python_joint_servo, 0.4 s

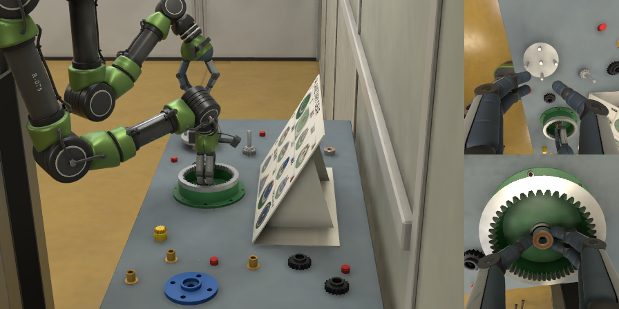R joints -43 6 96 29 -75 132, 389 137 33, -1 0 -100, 0 -100 0, 24, tips 0 -21 145, 12 21 146, -12 20 146. L joints 56 -9 138 35 -103 136, 305 439 174, 0 0 -100, 100 -9 0, 32, tips 0 25 145, 12 -24 146, -12 -24 146. Torso joints 668. Base. Camera 748 -1570 852, -16 91 -39, 99 16 -2
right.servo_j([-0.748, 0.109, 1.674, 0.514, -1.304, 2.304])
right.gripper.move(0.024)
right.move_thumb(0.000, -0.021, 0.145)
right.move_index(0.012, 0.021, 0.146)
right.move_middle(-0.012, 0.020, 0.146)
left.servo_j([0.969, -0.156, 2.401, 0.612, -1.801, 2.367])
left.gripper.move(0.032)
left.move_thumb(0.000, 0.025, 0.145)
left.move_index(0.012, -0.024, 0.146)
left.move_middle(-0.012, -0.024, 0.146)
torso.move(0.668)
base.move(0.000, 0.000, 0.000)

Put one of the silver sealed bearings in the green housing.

right.servo_j([-0.747, 0.110, 1.660, 0.517, -1.293, 2.295])
right.gripper.move(0.009)
right.move_thumb(0.000, -0.014, 0.143)
right.move_index(0.012, 0.015, 0.145)
right.move_middle(-0.012, 0.015, 0.144)
left.servo_j([0.967, -0.155, 2.399, 0.610, -1.801, 2.368])
